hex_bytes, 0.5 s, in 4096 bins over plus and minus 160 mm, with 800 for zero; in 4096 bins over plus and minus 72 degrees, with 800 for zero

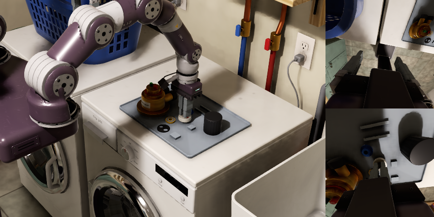R 92 990 1470, 0 100 -1, 66 0 -75, 9. L -240 740 1665, 0 100 0, 65 0 -76, 94. Base. Camera 1031, 1 55 83, 100 -2 0

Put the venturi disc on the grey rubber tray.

81280385F800800800EFE800800800800800800000800800800
